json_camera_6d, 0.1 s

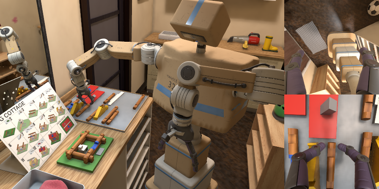R -363 54 1557, 8 68 73, 94 19 -27, 29, tips 0 -23 146, 0 22 146. L 121 215 805, -3 88 48, -72 -35 60, 126, tips 0 75 146, 0 -74 147. Base. Camera 841, 3 -88 -48
{"right": {"position": [-0.363, 0.054, 1.557], "rotation": [0.321, -0.713, 0.623, 0.944, 0.185, -0.275], "gripper": 0.029, "thumb": [0.000, -0.023, 0.146], "index": [0.000, 0.022, 0.146]}, "left": {"position": [0.121, 0.215, 0.805], "rotation": [-0.689, 0.329, -0.646, -0.724, -0.346, 0.596], "gripper": 0.126, "thumb": [0.000, 0.075, 0.146], "index": [0.000, -0.074, 0.147]}, "base": [0.000, 0.000, 0.000]}

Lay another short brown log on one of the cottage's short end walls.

{"right": {"position": [-0.364, 0.063, 1.563], "rotation": [0.322, -0.713, 0.623, 0.944, 0.186, -0.274], "gripper": 0.028, "thumb": [0.000, -0.023, 0.146], "index": [0.000, 0.022, 0.146]}, "left": {"position": [0.121, 0.215, 0.805], "rotation": [-0.689, 0.329, -0.646, -0.724, -0.346, 0.596], "gripper": 0.126, "thumb": [0.000, 0.075, 0.146], "index": [0.000, -0.074, 0.147]}, "base": [0.000, 0.000, 0.000]}
